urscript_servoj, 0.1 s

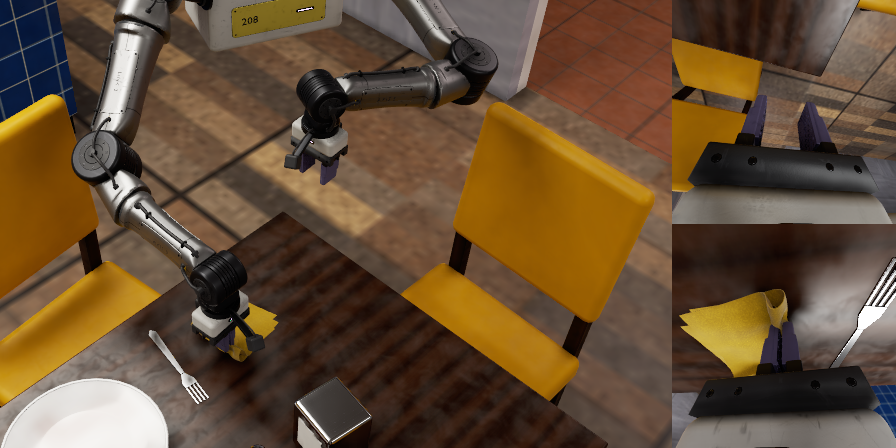R joints 52 35 -55 67 58 -87 -4, 611 -325 771, 0 0 -100, 46 -89 0, 2. L joints 76 8 -81 101 78 -100 27, 433 -63 956, 0 0 -100, -90 -45 0, 41. Torso joints 307. Base. Camera 1572 -628 2103, -62 33 -71, 42 90 6
servoj([0.9014, 0.6128, -0.9646, 1.1686, 1.0185, -1.5137, -0.0717]) # right
rq_move(249) # right
servoj([1.3316, 0.1481, -1.4057, 1.7632, 1.3627, -1.7427, 0.4696]) # left
rq_move(144) # left
set_torso([0.307])
set_base([0.000, 0.000, 0.0000])

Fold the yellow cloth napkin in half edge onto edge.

servoj([0.9000, 0.6084, -0.9576, 1.1524, 1.0136, -1.5101, -0.0417]) # right
rq_move(255) # right
